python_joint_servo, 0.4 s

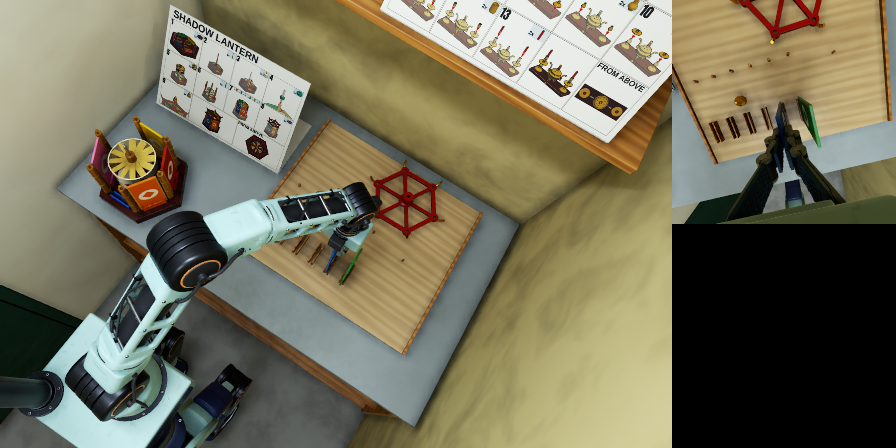R joints 10 36 -17 89 12 58 -30, 533 -207 165, -1 0 -100, -1 -100 0, 4. Torso joints 376. Base. Camera 156 -275 1321, 34 9 -93, 53 -84 12
arm.servo_j([0.178, 0.621, -0.303, 1.545, 0.204, 1.011, -0.531])
arm.gripper.move(0.004)
torso.move(0.376)
base.move(0.000, 0.000, 0.000)

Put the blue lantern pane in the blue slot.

arm.servo_j([0.083, 0.444, -0.272, 1.614, 0.125, 1.113, -0.554])
arm.gripper.move(0.000)
